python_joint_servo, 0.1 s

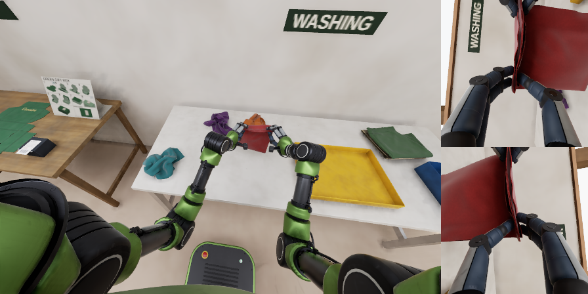R joints 7 9 119 26 -90 -25, 656 -159 323, 87 48 -10, 12 -1 99, 3, tips 0 -8 146, 12 11 148, -12 13 147. L joints -21 12 115 7 -83 -4, 655 -30 325, 88 -47 -10, -11 0 -99, 2, tips 0 11 146, 12 -8 147, -12 -9 148. Torso joints 642. Base. Head 8 52. Camera 108 10 861, 61 9 -79, 14 -99 0
right.servo_j([0.114, 0.152, 2.072, 0.448, -1.573, -0.428])
right.gripper.move(0.003)
right.move_thumb(0.000, -0.008, 0.146)
right.move_index(0.012, 0.011, 0.148)
right.move_middle(-0.012, 0.013, 0.147)
left.servo_j([-0.361, 0.206, 2.004, 0.125, -1.445, -0.072])
left.gripper.move(0.002)
left.move_thumb(0.000, 0.011, 0.146)
left.move_index(0.012, -0.008, 0.147)
left.move_middle(-0.012, -0.009, 0.148)
torso.move(0.642)
base.move(0.000, 0.000, 0.000)
head.move(0.140, 0.907)

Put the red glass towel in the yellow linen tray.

right.servo_j([0.109, 0.230, 1.984, 0.438, -1.540, -0.436])
right.gripper.move(0.000)
right.move_thumb(0.000, 0.008, 0.139)
right.move_index(0.012, -0.003, 0.142)
right.move_middle(-0.012, 0.000, 0.142)
left.servo_j([-0.340, 0.286, 1.913, 0.140, -1.419, -0.093])
left.gripper.move(0.000)
left.move_thumb(0.000, -0.005, 0.139)
left.move_index(0.012, 0.005, 0.142)
left.move_middle(-0.012, 0.006, 0.141)
